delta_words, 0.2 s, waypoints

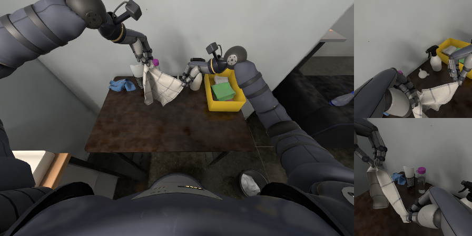R 29 369 426, -58 76 -28, -43 0 90, 0, tips 16 43 126, 23 52 126, 4 48 126, -13 47 121, -28 49 109. L -114 277 437, 24 97 -6, -24 0 -97, 0, tips 16 -42 122, 21 -57 124, 4 -57 124, -12 -53 122, -28 -55 110. Base. Head 0 57. Camera 1300, 0 84 54, 100 0 0

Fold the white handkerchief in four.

R right 11 up 11 tipaway 3 cw 1 tipright 7t501520493i498489496m500495498r500500500l500500500 L right 1 down 10 near 1 tipnear 1 cw 1 tipright 4t500494498i500505498m500501499r500500500l500500500
